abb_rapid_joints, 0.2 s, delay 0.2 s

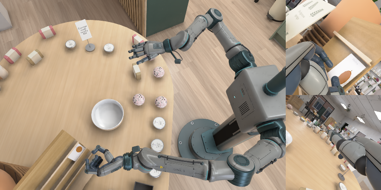R joints 116 76 88 120 -103 -77 78, 584 -273 177, 49 -5 -87, 86 -8 50, 0, tips 65 96 80, 23 118 112, 4 93 116, -14 119 113, -35 108 94. L joints 117 23 49 54 -7 23 27, 860 159 249, 75 -66 0, -65 -74 -14, 8, tips 17 -29 104, 18 -66 105, 6 -36 87, -9 -31 78, -19 -32 71. Torso joints 844. Camera 680 315 1037, -7 -42 -90, -99 16 0
T_ROB_R: MoveAbsJ [116.5,76.3,88.5,120.2,-103.3,-77.1,77.6], vmax, fine, tool0;
T_ROB_R: g_MoveTo 0.0;
T_ROB_R: Set_thumb [64.6,96.0,80.0];
T_ROB_R: Set_index [22.9,117.6,112.4];
T_ROB_R: Set_middle [4.5,92.7,115.8];
T_ROB_R: Set_ring [-13.8,119.4,112.7];
T_ROB_R: Set_little [-34.9,107.7,94.1];
T_ROB_L: MoveAbsJ [116.8,22.9,48.7,54.4,-6.8,22.5,27.0], vmax, fine, tool0;
T_ROB_L: g_MoveTo 7.5;
T_ROB_L: Set_thumb [17.4,-28.7,103.7];
T_ROB_L: Set_index [17.8,-66.4,105.3];
T_ROB_L: Set_middle [6.2,-36.1,86.7];
T_ROB_L: Set_ring [-9.0,-31.0,78.1];
T_ROB_L: Set_little [-18.8,-31.9,70.7];
Set_torso [844.0];

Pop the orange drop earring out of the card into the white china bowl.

T_ROB_R: MoveAbsJ [116.5,76.3,88.5,120.1,-103.3,-77.1,77.6], vmax, fine, tool0;
T_ROB_R: Set_thumb [64.6,95.8,79.5];
T_ROB_R: Set_index [22.8,117.8,112.4];
T_ROB_R: Set_middle [4.5,92.4,115.9];
T_ROB_R: Set_little [-35.1,108.0,94.3];
T_ROB_L: MoveAbsJ [112.8,16.9,49.2,43.6,-4.0,18.2,27.9], vmax, fine, tool0;
T_ROB_L: g_MoveTo 7.4;
T_ROB_L: Set_thumb [17.2,-28.6,103.3];
T_ROB_L: Set_index [17.3,-66.0,105.4];
T_ROB_L: Set_middle [6.1,-36.2,87.2];
T_ROB_L: Set_ring [-8.3,-30.7,78.0];
T_ROB_L: Set_little [-17.7,-32.2,70.9];
